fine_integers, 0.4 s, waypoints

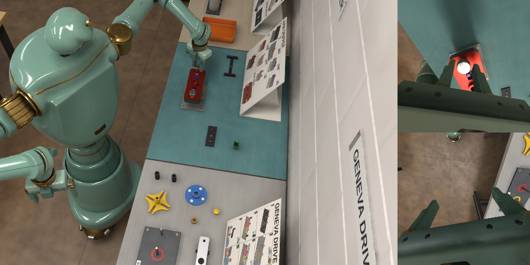R 369 -344 278, 0 0 -100, 65 76 0, 110. L 260 519 133, -1 0 -100, 100 -7 -1, 35. Base. Camera 1026 -502 1407, -34 47 -82, 78 63 4
36945,-34366,27811,10943,29426,-52,11000,25956,51854,13256,-22930,-21355,77,3530,0,0,0

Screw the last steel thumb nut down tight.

36957,-34392,27792,10726,29481,-38,11000,26001,51855,13337,-10948,-29391,106,3530,3,-5,3
